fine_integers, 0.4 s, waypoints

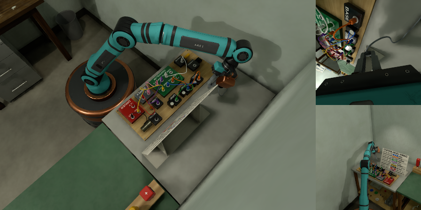R 719 510 105, -8 -52 -85, 61 65 -46, 17. Camera 1059 23 1019, -39 18 -90, 55 84 -7
71857,51048,10508,9835,27584,-8234,1685

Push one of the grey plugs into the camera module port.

63804,55377,10645,5535,32822,-7389,46
